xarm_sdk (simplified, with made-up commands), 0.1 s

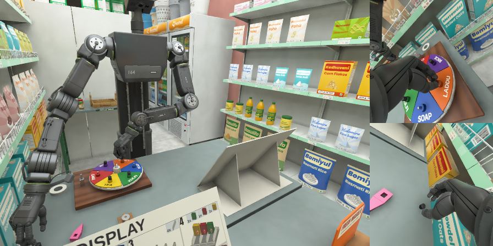R 542 -477 48, 0 0 -100, 87 -50 0, 31, tips 13 18 105, 20 62 106, 5 61 106, -9 34 55, -18 34 49. L 245 -169 82, 0 0 -100, -17 98 0, 6, tips 12 -29 105, 20 -46 106, 6 -50 105, -9 -36 49, -18 -34 44. Base. Camera 1103 -332 540, -81 49 -32, 51 86 3
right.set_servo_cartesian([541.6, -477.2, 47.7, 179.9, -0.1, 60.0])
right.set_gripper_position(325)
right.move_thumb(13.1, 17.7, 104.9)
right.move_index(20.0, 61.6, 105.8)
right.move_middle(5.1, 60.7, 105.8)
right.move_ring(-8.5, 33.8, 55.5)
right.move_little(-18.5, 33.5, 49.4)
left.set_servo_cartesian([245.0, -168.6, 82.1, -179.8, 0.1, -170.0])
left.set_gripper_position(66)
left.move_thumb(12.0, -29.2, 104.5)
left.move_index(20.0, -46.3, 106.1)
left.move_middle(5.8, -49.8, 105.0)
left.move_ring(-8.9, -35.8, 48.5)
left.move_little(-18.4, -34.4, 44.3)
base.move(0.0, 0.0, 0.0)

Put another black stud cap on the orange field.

right.set_servo_cartesian([541.6, -477.2, 48.0, 179.9, -0.1, 60.0])
right.set_gripper_position(327)
right.move_thumb(12.9, 17.5, 104.9)
right.move_little(-18.1, 33.6, 48.9)
left.set_servo_cartesian([245.2, -168.7, 78.0, -179.7, 0.1, -170.0])
left.set_gripper_position(0)
left.move_thumb(13.9, -38.2, 101.7)
left.move_index(18.7, -40.7, 104.1)
left.move_middle(5.6, -46.3, 103.7)
left.move_ring(-9.0, -35.9, 48.3)
left.move_little(-18.1, -34.4, 44.3)
base.move(-0.1, 0.0, 0.0)
